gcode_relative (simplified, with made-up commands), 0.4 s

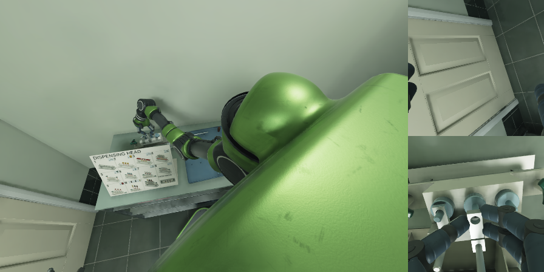R 702 -253 176, -7 1 -100, -62 -78 4, 10, tips 0 -15 145, 12 13 146, -12 13 147. L 427 422 109, 68 18 -71, -68 -18 -71, 126, tips 0 75 145, 12 -74 147, -12 -74 147. Base. Head -52 55. Camera 79 -57 919, 35 -45 -82, -79 -61 0

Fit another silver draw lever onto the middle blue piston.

T1 G91 G1 X-1.4 Y-0.4 Z-1.6 A1.0 B1.1 C-0.2 S0.0
